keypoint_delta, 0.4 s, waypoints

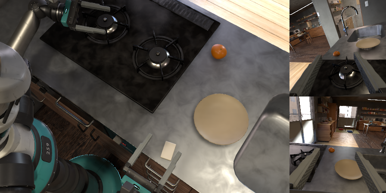R 12 800 201, 55 7 83, 83 3 -55, 80. L -177 838 653, 98 10 -17, -19 22 -96, 72. Camera 1917, -4 92 40, 100 5 0

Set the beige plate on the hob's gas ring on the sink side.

R500500500 L558518449494541522498510481
